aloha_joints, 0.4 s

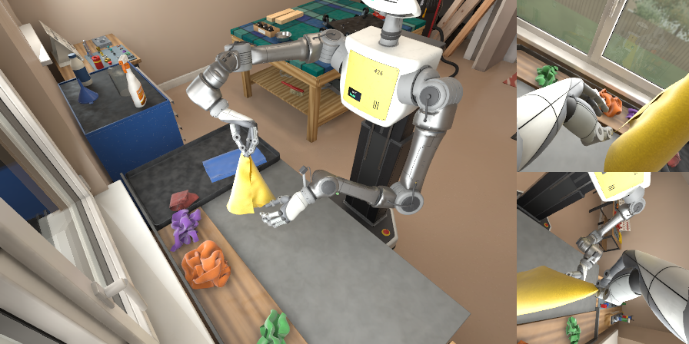R joints 85 42 -55 78 131 -81 -107, 674 -14 421, 28 50 -82, -87 49 0, 0, tips 18 46 135, 27 51 135, 7 51 136, -11 51 131. L joints 16 15 -33 109 -10 -52 104, 666 59 185, 47 -73 -50, -84 -55 0, 30, tips 15 -28 134, 25 -74 135, 6 -74 135, -11 -74 131. Torso joints 792. Base. Camera 1025 611 1061, -37 -59 -72, -81 58 -7
[0.272, 0.267, -0.576, 1.904, -0.171, -0.916, 1.814, 0.29, 0.015, -0.028, 0.134, 0.025, -0.074, 0.135, 0.006, -0.074, 0.135, -0.011, -0.074, 0.131, 1.478, 0.739, -0.963, 1.362, 2.287, -1.408, -1.869, 0.00, 0.018, 0.046, 0.135, 0.027, 0.051, 0.135, 0.007, 0.051, 0.136, -0.011, 0.051, 0.131, 0.792, 0.000, 0.000, 0.000]

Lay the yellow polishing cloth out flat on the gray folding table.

[0.313, 0.293, -0.599, 1.828, -0.109, -0.812, 1.813, 0.29, 0.014, -0.028, 0.134, 0.025, -0.074, 0.135, 0.007, -0.074, 0.135, -0.011, -0.075, 0.131, 1.477, 0.739, -0.964, 1.362, 2.287, -1.409, -1.870, 0.00, 0.020, 0.067, 0.126, 0.022, 0.041, 0.130, 0.006, 0.045, 0.132, -0.011, 0.052, 0.131, 0.792, 0.000, 0.000, 0.000]
